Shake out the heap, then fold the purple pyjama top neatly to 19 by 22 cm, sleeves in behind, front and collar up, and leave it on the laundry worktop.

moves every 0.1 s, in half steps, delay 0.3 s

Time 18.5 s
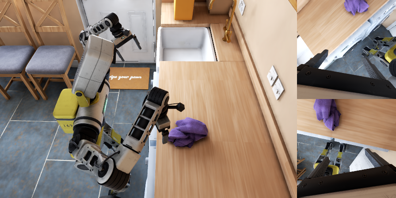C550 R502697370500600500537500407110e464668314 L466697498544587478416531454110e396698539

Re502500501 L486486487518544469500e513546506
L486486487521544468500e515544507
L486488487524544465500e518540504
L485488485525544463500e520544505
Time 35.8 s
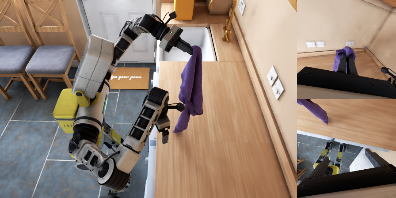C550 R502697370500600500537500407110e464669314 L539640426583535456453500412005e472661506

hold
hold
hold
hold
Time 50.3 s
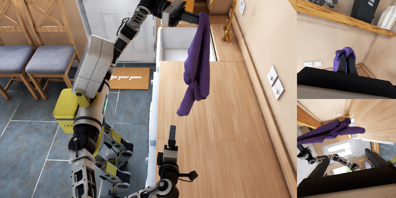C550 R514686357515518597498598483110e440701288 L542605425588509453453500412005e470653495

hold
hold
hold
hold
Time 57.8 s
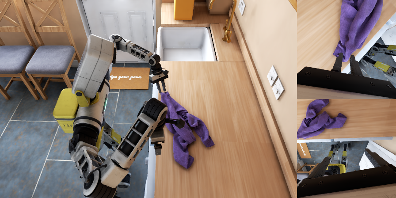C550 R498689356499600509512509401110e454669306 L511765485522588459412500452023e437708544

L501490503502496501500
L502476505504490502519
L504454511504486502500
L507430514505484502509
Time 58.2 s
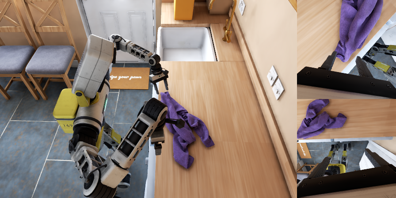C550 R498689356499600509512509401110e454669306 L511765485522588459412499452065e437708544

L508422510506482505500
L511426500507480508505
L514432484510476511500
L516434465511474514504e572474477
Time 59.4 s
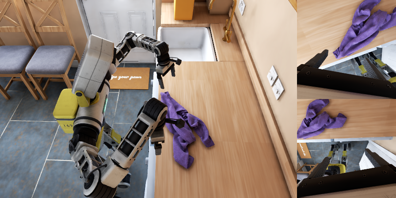C550 R498689356499600509512509401110e454669306 L519726468517598487443499418110e468695530

L502484422504484511500
L501486424504484511500
L501488430504484511500
L498490440504484511500
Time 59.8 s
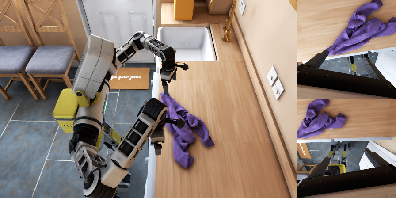C550 R498689356499600509512509401110e454669306 L521719450508600496459500409110e483684510

L498494460501488507500
L501498483501494503500
hold
hold
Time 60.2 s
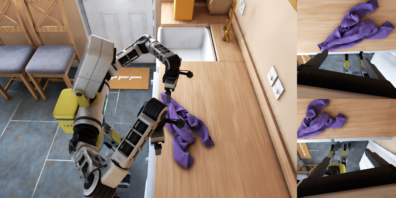C550 R498689356499600509512509401110e454669306 L520717435500600500471500404110e489681497

hold
hold
R511516505499514502494e498494504 L509508500497512497495
R520534509499528506489e499490506 L520516500495524496489
R528542510499532506500e507494508 L527520503495528496500
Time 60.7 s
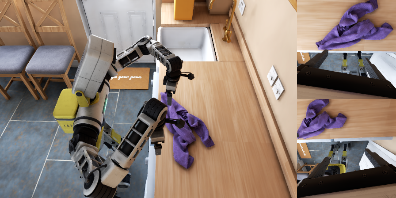C550 R498689356499600509512509401110e454669306 L520717434500600500472500404110e489681497

R532546512498534505494 L530522502496528494494
R534552513498534505500 L532524501496526494500
R534554513499532506494 L532524501496526494494
R535556514499532506500 L535526500496528494500
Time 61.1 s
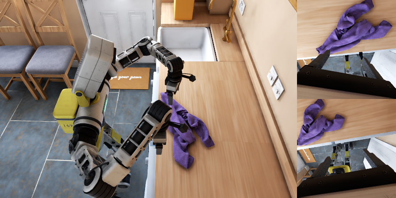C550 R502695358497600508495508400099e455668307 L524720435502600497459498409099e490683498

R537558515499532506494 L537528501496528494495
R539558515498532505500e527508519 L535530500496528494500
R539558515498532505495e526506520 L535528500496528494494e502514501
R536558518499532506500 L532528501496528494500
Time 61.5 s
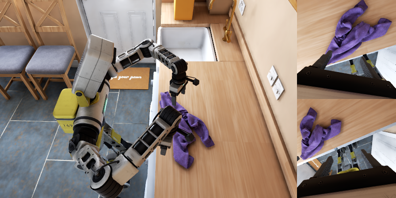C550 R509707360494600508470506405087e460670309 L531725435505600494441498419087e491688498

R534558517500534504494 L530530501496526494494
R532556517498534504500 L529532500496526494500
R531552518498532505495 L527530499496526494495
R528550521502526505500 L524532495495526496500
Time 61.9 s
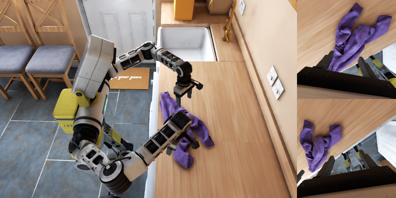C550 R517720364491599508448503415076e467673314 L539731435508599489425499434076e492691498

R527552523506522505495 L521534492493524497495
R526554525507522503500 L520536489492522499500
R527554527507522503495e522518519 L520536489495522498495
R526552529507522503500 L519538487495524498500
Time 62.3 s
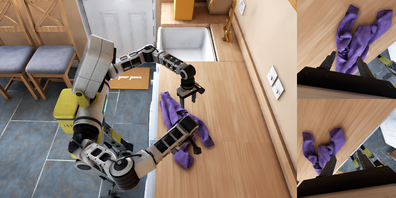C550 R525733369489599511428500430060e474678319 L545739434508598484412500452060e494698497

R526550529507522503495 L517540486495524498495
R524552529505520502500 L515540485495522498500
R523550528505520502495 L515540485495522498495
R521544527507522503500 L514538484495522498500
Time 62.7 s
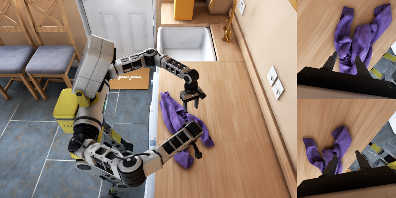C550 R530743374488598517419501442055e478681322 L549746432507597479406499466055e495702495

R522540525507522503495 L512534483493522497495
R519536522507522503500 L510528487493522497500
R513530519506520505500 L509522491494522499500
R508516510504512502500 L504512495496514498500
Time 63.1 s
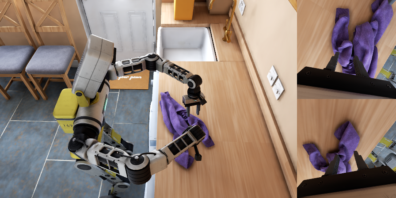C550 R535755380489596525410501457040e484689327 L552756428504596473401499484040e496709491

R503504503
L500500500500500500500
R500500500500500500500
hold
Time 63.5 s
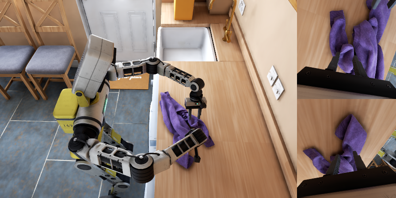C550 R538760384490595529405500468040e485692328 L554760426501595469400500497040e497711489

R500502500 L500502500
R498514505 L499514493e502500495
R494530513 L499528488e501506494
R494538517 L498534486
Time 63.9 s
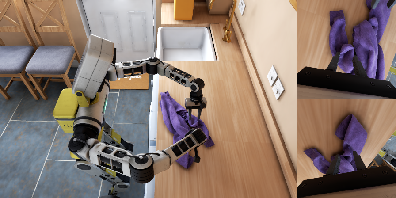C550 R538760384490595529405500468040e485692328 L554760426501595469400500497040e497711488

R494536517500500500503 L498536486500500500503
R495536515 L498536486
R496534514 L498534486500500500497
R497522507500500500497 L500520491
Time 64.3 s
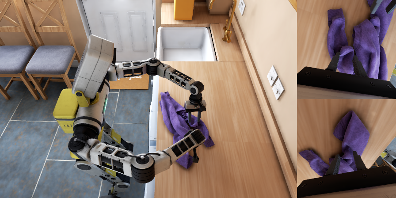C550 R537765386490595529405500468040e486694329 L553765424501595469400500497040e497712487

hold
R499500502500500500496 L500500500
R499500502500500500490 L500500500500500500490
R500500500 L500502500500500500490
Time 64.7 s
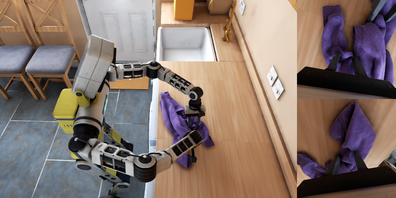C550 R536772389490595529405500468043e487697331 L553771422500595469400499497040e497716485

R501500498500500500497 L500500500
hold
hold
R500500500500500500490 L500500500500500500490
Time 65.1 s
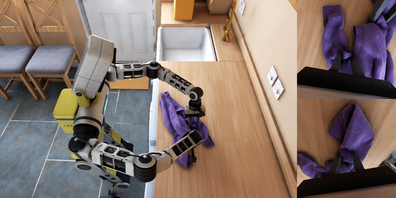C550 R536772389490595529405500468030e487697331 L553771422501595469400500497030e497716485

hold
hold
hold
R500500500500500500490 L500500500500500500490
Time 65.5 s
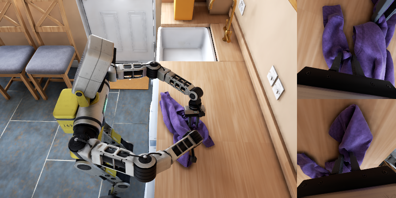C550 R536772389490595529405500468020e487697331 L553771422501595469400500497020e497716485

hold
R500500500500500500495 L500500500500500500495
R500500500500500500495 L500500500500500500495
hold
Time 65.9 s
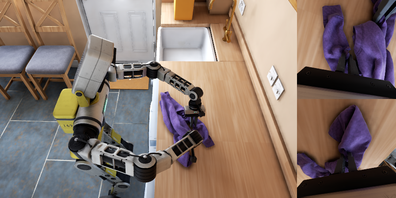C550 R536772389490595529405500468010e487697331 L553771422501595469400500497010e497716485

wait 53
R499480502 L498480499
R499458502e496472500 L497458501
R499442502 L495444502
R497438503 L493438501
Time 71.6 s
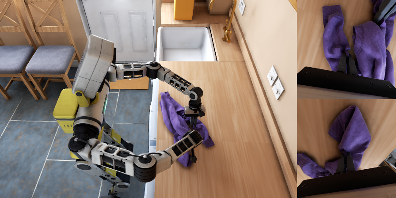C550 R536770389490595529405499468004e487697331 L553770422501595469400500497005e497715485

R497434501 L492434499
R496432500e495484496 L492432499e500462504
R496428500502504501500e485466493 L489430500496500500500e498464510
R496426498504510500500e482456492 L488426501491502500500e494470517
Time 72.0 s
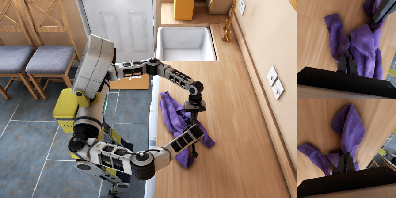C550 R536759389490595529405500468004e486691330 L552758422501595469400500497005e497711487

R495420498504512500500 L484420502488502501500e494470519
R492418494505510502500 L479418502488502501500
R491414491505510502500 L478414505489502500500
R492414490504512500500 L477412507489502500500
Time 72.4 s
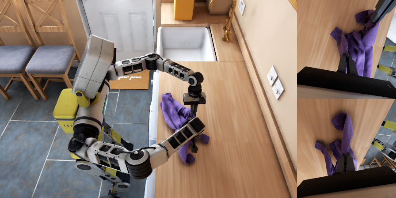C550 R535743389491595531404500472004e483684329 L549743422501594465400500498005e497704489

R491412491504512500500 L475410506488502501500
R490414489504512502500 L473412506488502501500
R490416489505510502500 L473414507489502500500e486466518
R490418489505510502500e477472498 L474418508489504500500
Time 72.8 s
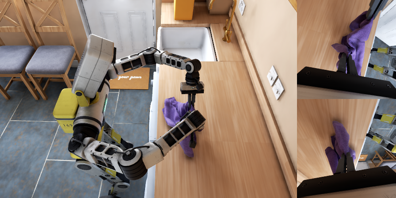C550 R533724387494593535402501481004e479676326 L545724423500590457400500499005e495698494

R492424490504512500500e479470502 L477424507488504501500
R493432490504512500500e482474501 L480430506487502501500
R493442490504510502500 L480440504489502500500
R494450493504510502500 L484448502489502500500
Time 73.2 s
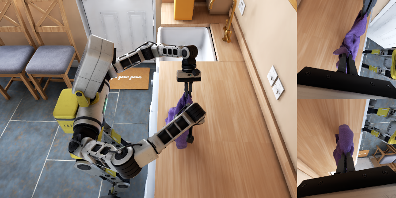C550 R531706385496592539401500489004e474670325 L539706425499587450400500501005e492691497

R496472498 L491470500
R500490500
hold
hold
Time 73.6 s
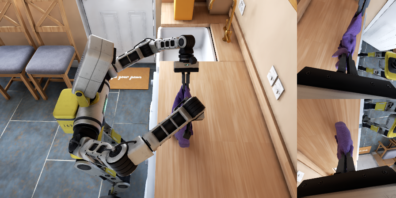C550 R529694383499591542400500497004e471666325 L535693425499582443400500502005e491687498

hold
hold
hold
hold
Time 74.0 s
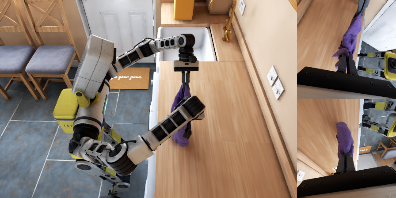C550 R530694383499591542400500497004e471665326 L535693426499582443400500502005e491687498

hold
hold
hold
hold
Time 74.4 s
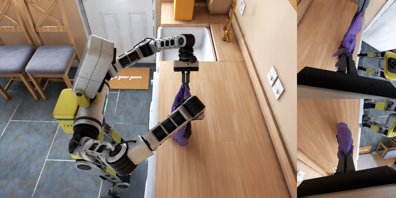C550 R530694383499591542400500497004e471665326 L535693426499582443400500502005e491687498

hold
hold
hold
hold
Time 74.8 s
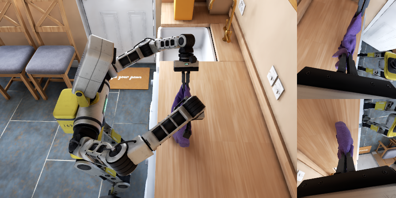C550 R530694383499591542400500497004e471665326 L535693426499582443400500502005e491687498

hold
hold
hold
hold
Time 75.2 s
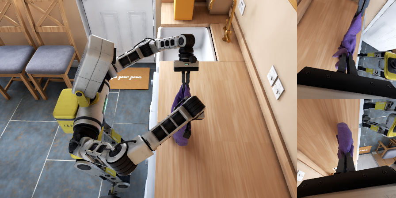C550 R530694383499591542400500497004e471665326 L535693426499582443400500502005e491687498

hold
hold
hold
hold
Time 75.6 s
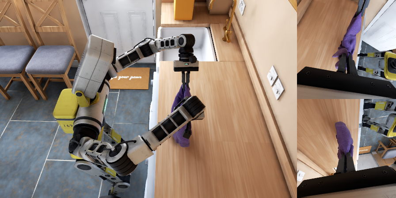C550 R530694383499591542400500497004e471665326 L535693426499582443400500502005e491687498

hold
hold
hold
hold
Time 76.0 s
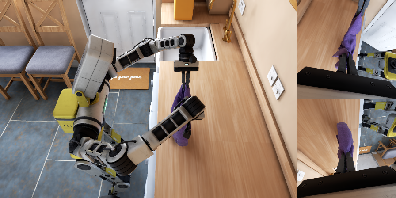C550 R530694383499591542400500497004e471665326 L535693426499582443400500502005e491687498

hold
hold
hold
R496472494506502501500 L494474513494500499500
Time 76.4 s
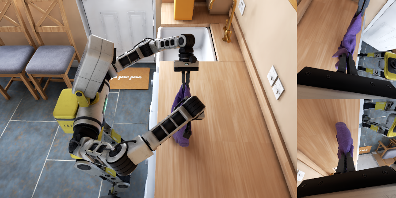C550 R530694383499591542400500497004e471665326 L535693426499582443400500502005e491687498

R492446490513504499500 L489448524487500501500
R490434489515504500500 L487434529485500500500
R490434487513502499500 L488438527487500501500
R490436487513502499500 L488438527487500501500
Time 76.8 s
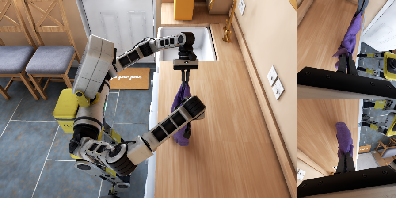C550 R529688382499589546400500498004e470665325 L534688428499579439400500502005e490686500

R490436487515504500500 L487438529487500501500e486478511
R490436489515504500500 L487436529487500501500e485476509
R490436489513502499500 L488436527487500501500e489478504
R490436489513502501500 L488438527487502501500e491480500
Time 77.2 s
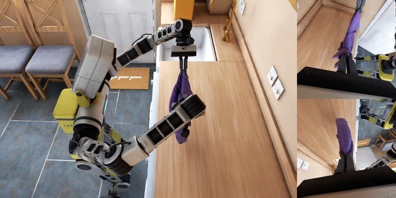C550 R527674379500583555400500500004e468663325 L531674434499573431400500502005e487682502

R492440488513502501500 L489444526487500501500e491480500
R494462493509502500500 L493464516e493488501
Le498494499
L501500498500502500500
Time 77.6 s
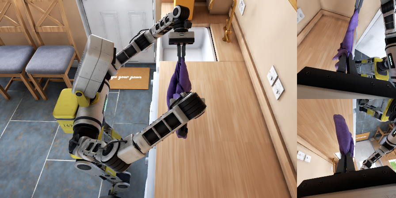C550 R525662377501578562400500502004e467661326 L529662440498566425400500502005e485678503

hold
hold
hold
R493504492 L494502513
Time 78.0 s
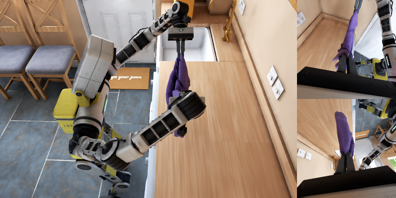C550 R524659376502577564400500502004e467660327 L529659441498564423400500502005e485677503

R487506485 L489506526
R482506481 L485508533
R482506481 L485508533
R485508480 L485508533
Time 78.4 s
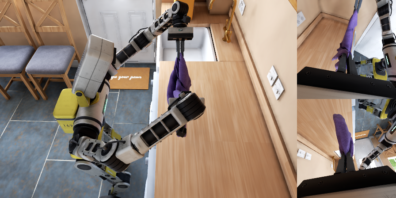C550 R523660375502577564400500503004e466660325 L528660443498564424400500502005e484678505

R486506483 L487508529
R490504489 L492504518500500500500
hold
hold
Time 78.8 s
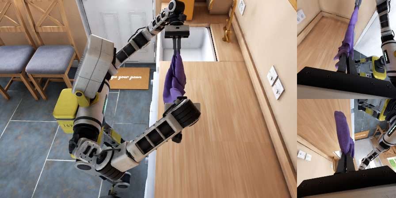C550 R519661371502577564400500503004e462662319 L525662450498564423400500502005e482681511

hold
hold
R499498493 L500500511
R498498484 L501500522
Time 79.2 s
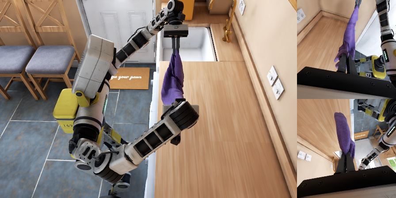C550 R519662370502577564400500503004e462662318 L524662451498564423400500502005e482681511

R500500480e495496498 L500500529
R500500480 L501500527
R498500479 L501500527
R498500479 L502498525
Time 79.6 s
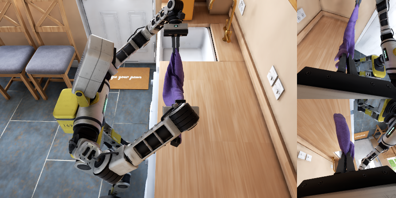C550 R519661368502577564400500502004e462662318 L524662454498564423400500502005e481681512

L500500515
hold
R500500500 L500500500
hold
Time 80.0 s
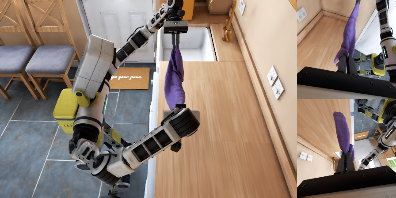C550 R519661364502577564400500503004e461662317 L525662460498564423400500502005e480681513

hold
hold
hold
hold
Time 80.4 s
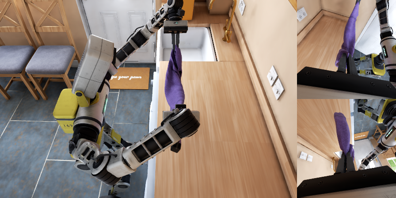C550 R519662364502577564400500502004e461662317 L525662460498564423400500502005e480681513

hold
hold
hold
hold
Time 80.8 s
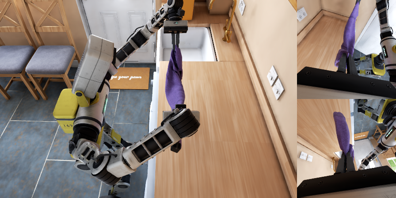C550 R519662364502577564400500502004e461662317 L525662460498564423400500502005e480681513

hold
hold
hold
hold
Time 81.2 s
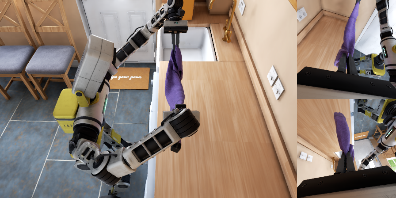C550 R519662364502577564400500502004e461662317 L525662460498564423400500502005e480681513

hold
hold
hold
hold
